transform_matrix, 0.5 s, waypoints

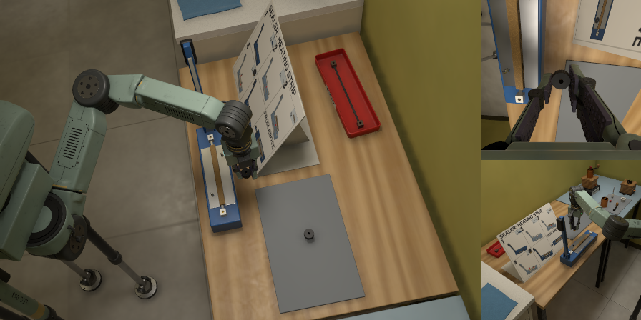R 617 293 125, 0 0 -100, 88 47 0, 24. Base. Camera 883 -335 1351, -20 46 -86, 97 21 -12
matrix: -0.466 0.885 0.005 0.617 0.885 0.466 -0.002 0.293 -0.004 0.003 -1.000 0.125; gripper: 0.024
base: 0.000 0.000 0.000

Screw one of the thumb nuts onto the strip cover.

matrix: -0.804 0.595 -0.002 0.558 0.595 0.804 -0.001 0.336 0.001 -0.002 -1.000 0.124; gripper: 0.000
